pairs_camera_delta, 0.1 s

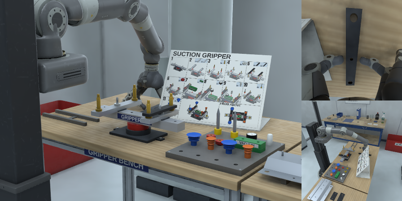R -2 41 2163, -3 97 25, -85 -16 50, 43, tips 0 -34 158, 30 124 157, 0 32 160, -30 122 159. Base. Camera 555, -1 -97 -24

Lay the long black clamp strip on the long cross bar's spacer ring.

position x=-1 y=+8 z=+2 rotation rx=+0.1 ry=+0.0 rz=-0.1 grip=+1 thumb thumb_x=+0 thumb_y=+0 thumb_z=+0 index index_x=+0 index_y=+0 index_z=+0 middle middle_x=+0 middle_y=+0 middle_z=+0 ring ring_x=+0 ring_y=+4 ring_z=-4 | base forward=+0 left=+0 turn_left=+0.0
